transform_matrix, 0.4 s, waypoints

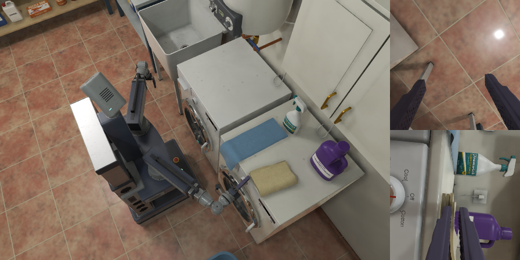R 445 -503 873, 97 25 -4, 4 1 100, 10. L 262 537 644, 0 0 -100, -86 50 0, 80. Camera 17 -845 2367, 19 44 -88, 88 -47 -5
right matrix: -0.251 0.037 0.967 0.445 0.968 0.009 0.251 -0.503 0.001 0.999 -0.038 0.873; gripper: 0.010
left matrix: -0.503 -0.864 0.004 0.262 -0.864 0.503 0.000 0.537 -0.002 -0.003 -1.000 0.644; gripper: 0.080

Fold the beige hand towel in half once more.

right matrix: -0.231 0.038 0.972 0.454 0.973 0.009 0.231 -0.504 0.001 0.999 -0.039 0.872
left matrix: -0.503 -0.864 0.004 0.262 -0.864 0.503 0.001 0.537 -0.003 -0.003 -1.000 0.644
